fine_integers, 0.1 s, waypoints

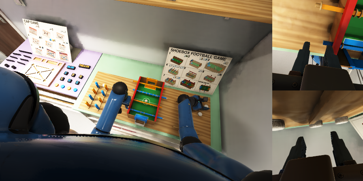R 550 -369 51, 29 -83 -48, 95 33 0, 52. L 361 181 112, 0 0 -100, -2 -100 0, 32. Base. Camera 92 18 876, 46 13 -88, 28 -96 0
54968,-36948,5149,12564,17647,-7412,5188,36127,18125,11219,-31389,266,1,3179,0,0,0

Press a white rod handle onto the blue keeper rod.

55098,-37423,4531,12732,17640,-7420,5188,36144,18129,11210,-31424,265,62,0,32,65,6
